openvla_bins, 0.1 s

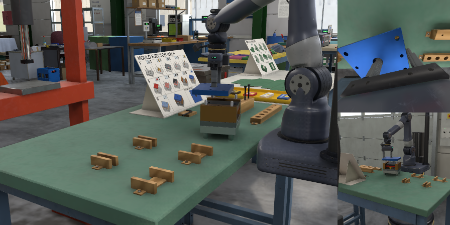R 176 -101 1386, 0 97 24, 29 -23 93, 68. Base. Camera 1252, -1 -97 -23

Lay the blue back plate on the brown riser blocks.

129 128 129 128 127 128 115 128 128 128
